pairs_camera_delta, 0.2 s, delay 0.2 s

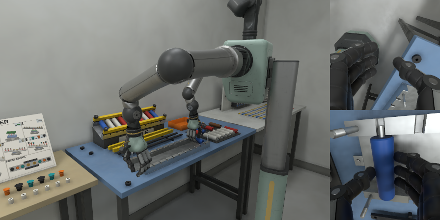R 205 188 1486, 15 92 37, -71 36 -61, 26, tips 0 -23 145, 23 21 147, 0 21 147, -23 21 147. L -113 241 919, 5 98 21, -87 -6 48, 24, tips 0 22 145, 23 -20 147, 0 -20 147, -23 -20 147. Base. Camera 579, 0 -97 -23

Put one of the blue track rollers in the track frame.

R: position x=-1 y=-6 z=-2 rotation rx=+0.1 ry=+0.4 rz=+0.5 grip=+3 thumb thumb_x=+0 thumb_y=-2 thumb_z=+0 index index_x=+0 index_y=+2 index_z=+0 middle middle_x=+0 middle_y=+2 middle_z=+0 ring ring_x=+0 ring_y=+2 ring_z=+0 | L: position x=+0 y=+0 z=+0 grip=+1 thumb thumb_x=+0 thumb_y=+0 thumb_z=+0 index index_x=+0 index_y=+0 index_z=+0 middle middle_x=+0 middle_y=+0 middle_z=+0 ring ring_x=+0 ring_y=+0 ring_z=+0
